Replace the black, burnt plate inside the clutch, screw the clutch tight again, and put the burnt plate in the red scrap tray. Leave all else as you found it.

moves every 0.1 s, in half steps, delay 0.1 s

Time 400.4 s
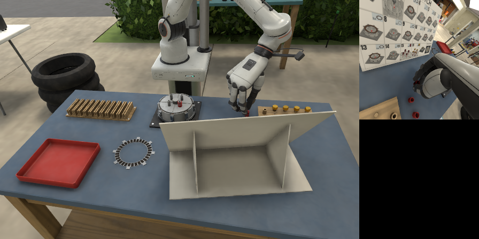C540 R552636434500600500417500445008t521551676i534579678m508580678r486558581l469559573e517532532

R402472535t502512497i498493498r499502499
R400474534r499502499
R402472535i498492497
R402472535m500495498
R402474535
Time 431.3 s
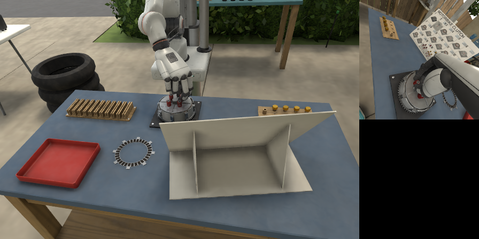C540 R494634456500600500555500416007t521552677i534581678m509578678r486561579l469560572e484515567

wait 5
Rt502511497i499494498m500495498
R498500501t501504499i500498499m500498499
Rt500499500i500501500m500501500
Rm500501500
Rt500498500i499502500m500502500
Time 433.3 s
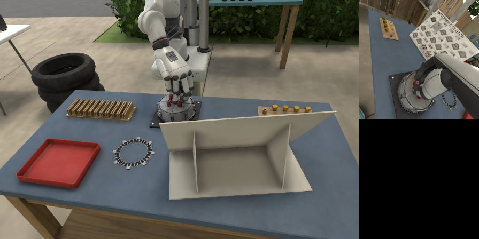C540 R494632456500600500555500416024t521545677i533589678m509591678r486556591l470555583e484515569

R500466500r500501502
R504460501
R525460499500504500500t500499500
R553468497500508500500
R581484495500512500500
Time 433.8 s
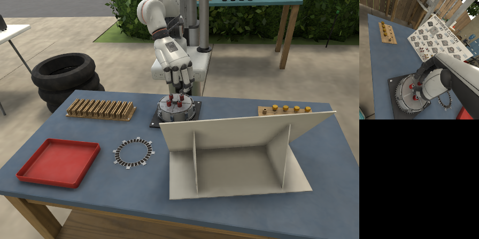C540 R496623456500600500554500416025t521544677i533589678m509589678r486557593l469556585e485515574

R596498494500514500500
R602506496500514500500
R602508496498514499500
R600510495498512499500
R598512494499512498500
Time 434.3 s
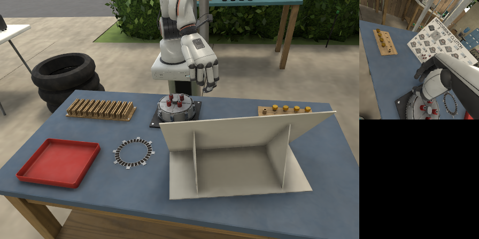C540 R521622453499600501543501409025t521543677i533589678m509589678r486557593l469556585e485515573

R595514496499512498500
R595512496498514499500
R597512496498514499500
R602514494499514498500
R604516494499514498500
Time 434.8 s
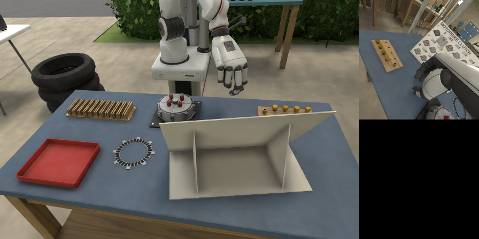C540 R550626451499600501530501405025t521543677i533589678m509589678r486557593l469556585e492516560

R606516495499514498500
R604514494496514499500
R600512493498514499500
R598516494499512498500
R581524495499508498500
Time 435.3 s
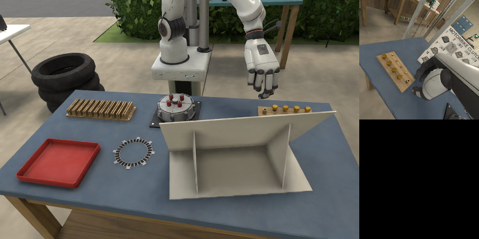C540 R576630449499600501518501402025t521543677i533589678m509589678r486557593l469556585e504520550

R557530499
R532534499
R506532500
R498516501
hold
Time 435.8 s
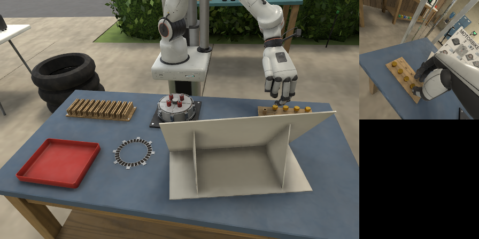C540 R590639447499600500514501401025t521543677i533589678m509589678r486557593l469556585e515526543

R498496501
hold
hold
R497510503
R495522503
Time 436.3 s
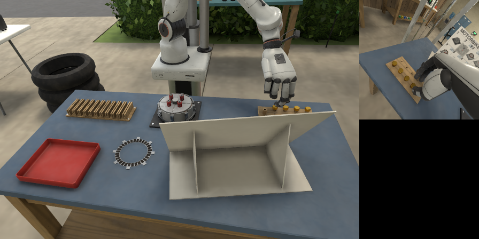C540 R590639447500600500514500401025t521543677i533589678m509589678r486557593l469556585e515526543

R495528503
R495526503
R497524503
R498520501
R500512500
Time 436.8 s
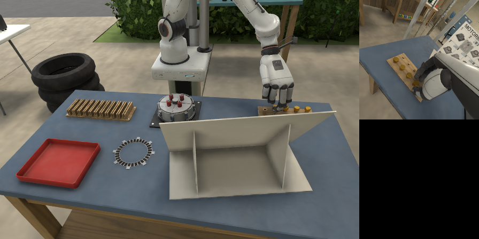C540 R589646448500600500514500401025t521543677i533589678m509589678r486557593l469556585e517527541

hold
R498498501
Rt500504500i500497500m500498500
Rt500506500i500495500m500495500
Rt500506500i500495500
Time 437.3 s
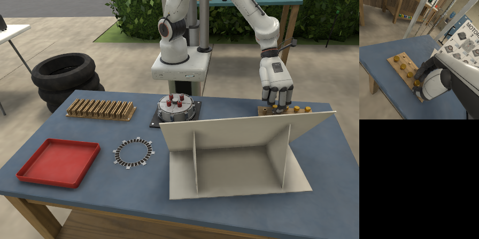C540 R589648448500600500514500401024t521544677i533589678m509589678r486557593l469556585e517528541

Rt500506500i500494500m500495500
Rt500501500i500494500m500495500
Rt500500499i500499500m500495500
Rt501506498i500497499m500499499
Rt502515496i499495498m500498498r500500497l501500497
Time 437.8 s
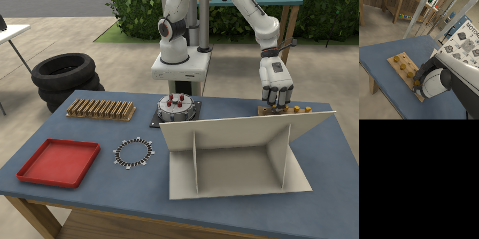C540 R589648448500600500514500401014t521547677i534582679m509582678r486557593l469556585e517528541

Rt501517496i499494498m500496498r500500496l501501496
Rt501514496i498493498m500495498r500500496
Rt502514496r500500496l501501496
Rt502515495i498492497m500494497r500500496
Rt502516495i498491497r500501496l501501497
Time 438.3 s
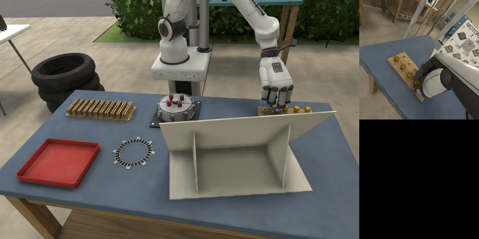C540 R589648448500600500514500401011t521550677i534582679m509582678r486557588l470557580e517528541

Rt502517495m499493497r500501496l500501497
Rt502518495r500501496l500501497
Rt502518494i498490496r499501496l500501497
Rl500501497
Rr499502498
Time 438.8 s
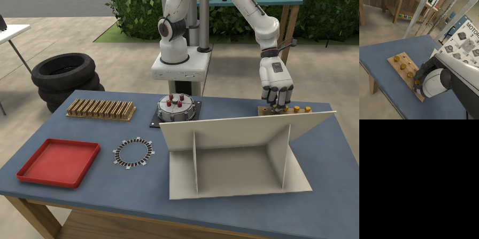C540 R590648448500600500514500401010t521551677i533582678m508582677r486558582l470559575e517528541

R500492500
R500486500
R498482499r500502499l500500499
R498478499
R499468502500498500500
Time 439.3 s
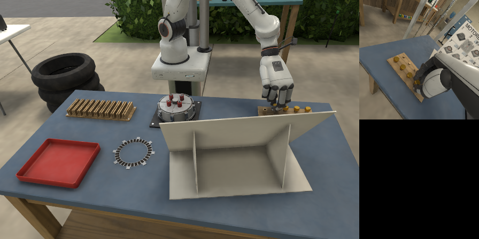C540 R589646448500600500514500401010t521551677i534582678m508582677r486560580l469559573e517527541

R496456501500492500500
R477448501500480500500
R458448500500468500500
R448462501501466498500
R446480500502472499500
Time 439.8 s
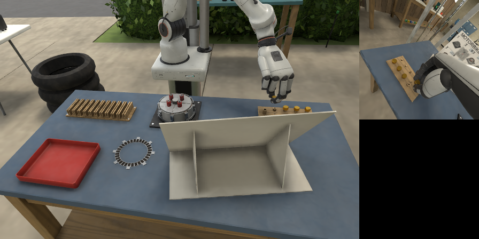C540 R585635448499600500528500404010t521551676i534583678m508582677r486561579l469559572e509523546

R444488500502474499500
R446488498502474499500
R446488498500476500500
R448490499500476500500
R448492501502476499500
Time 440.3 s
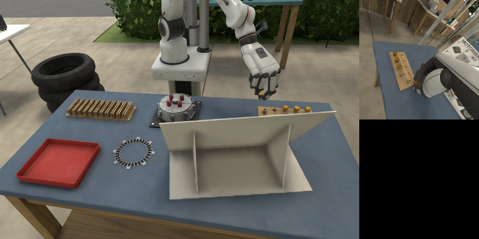C540 R571631447500600500552500414010t521551676i534583678m508582677r486561579l469559572e499519550

R450490499502476499500
R448490501500474500500
R443488501500472500500
R437488500502470501500
R434488499502468499500
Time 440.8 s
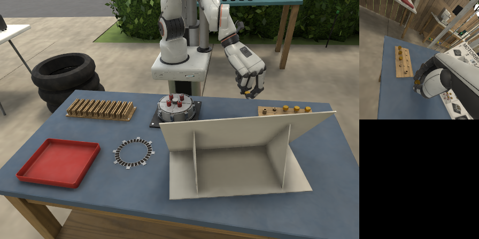C540 R557628447500600499570500429010t521551676i534583678m508582677r486561579l469559572e493518553

R423486497502462499500
R409484497502456501500
R398482498502450501500
R392482498502446501500
R387482499504446501500
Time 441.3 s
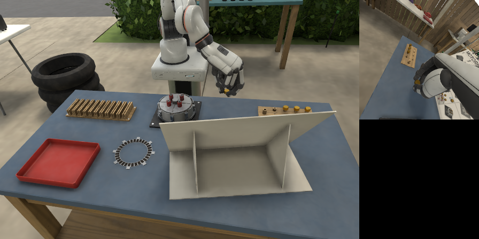C540 R535625447500600498592499460010t521551676i534583678m508582677r486561579l469559572e488518549

R387484499506446502500
R390486498506446502500
R388486497505446504500
R387490499505446504500
R389492500505448504500
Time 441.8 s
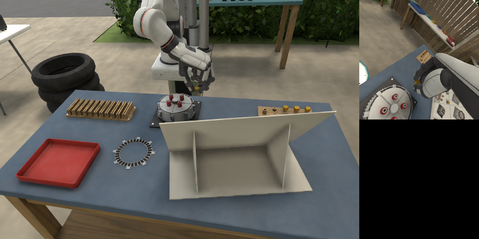C540 R506620447502600498600498510010t521551676i534583678m508582677r486561579l469559572e482523537

R398500500505462504500
R412506500505482506500
R441518501
R468528501
R489530503
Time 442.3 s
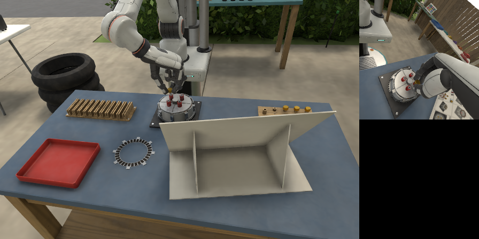C540 R482621447502600498593499537010t521551676i534583678m508582677r486561579l469559572e475528527

R497522503
R499514504
R499512504
R499508502
R499502502500500500500
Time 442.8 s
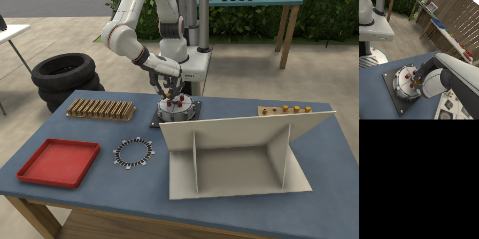C540 R481627447500600500593500537010t521551676i534583678m508582677r486561579l469559572e474530525

hold
hold
hold
R499500502
hold
R499502502
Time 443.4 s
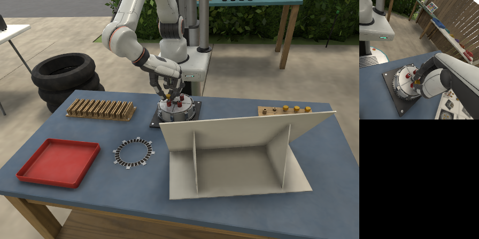C540 R481627447500600500593500537010t521551676i534583678m508582677r486561579l469559572e474530525

R499504502
R499504502
R499504504
R499504504
R499504502t502516495i498488496m500493497
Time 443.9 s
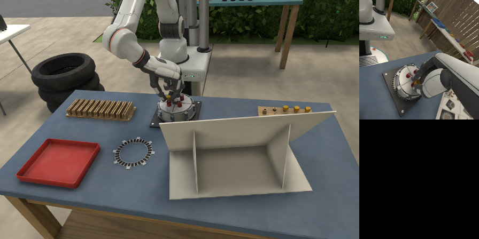C540 R481629447500600500593500537010t521551676i534583678m508582677r486561579l469559572e474530525

R499504502
R499504502
R499504502
R499504504
hold
R499498502
hold
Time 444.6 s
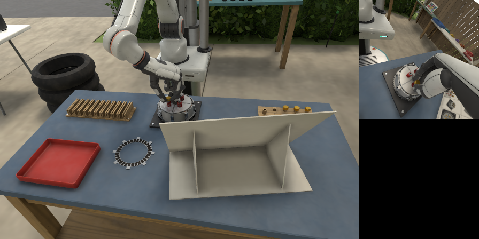C540 R481630447500600500593500536010t520551677i534582678m508581677r486561579l469559572e474530524

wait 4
R499498504500546500500
R497498503500592500500
R498498506498610501500t503515496i498490497m500495498
R499498504498608501500
R499498504496602501500t503514496
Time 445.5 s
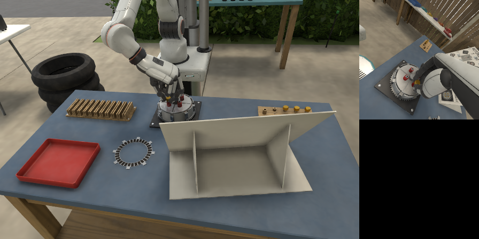C540 R481630447500600501599501483010t520551677i534582678m508581677r486561579l469559572e474523537

R498498506496596501500m500496498
R500498506496584501500
R501498504496566501500
R501498504497556503500
R501500504499554504500t504514496
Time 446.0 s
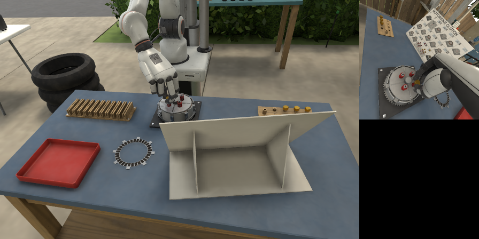C540 R481630447501600501555500417010t520551677i534582678m509582677r486561579l469559572e481516559

R499500504499546504500
R499500502498538501500
R501500502498530501500
R499500502499528502500
R499500502499528502500
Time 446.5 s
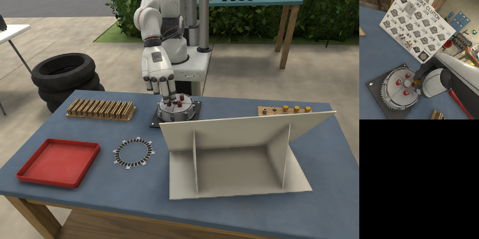C540 R481629448501600500518500402010t521551677i534582678m509582677r486561579l469559572e484515568

R499500502499528502500
R499500502499528502500
R499500502501528502500
R499500502501528502500
R499500502499528502500
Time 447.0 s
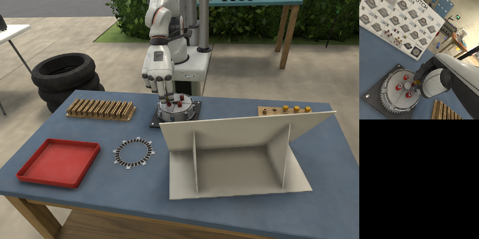C540 R481629448500600500491500400010t521551677i534582678m509582677r486561579l469559572e485515571

R499500502500530500500
R499500502500532500500
R499500502501530502500
R499500502501530502500
R499500502499530502500
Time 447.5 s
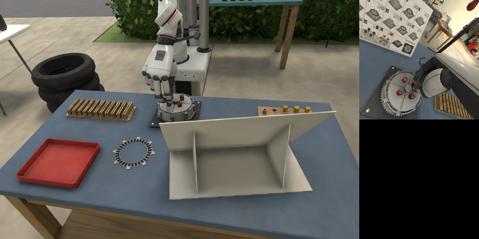C540 R482629448501600500464500407010t521551677i534582678m509582677r486561579l469559572e485515571

R499500502500542500500
R500500500502564501500
R500500500501578502500
R500500500501590502500
R501500498501596502500
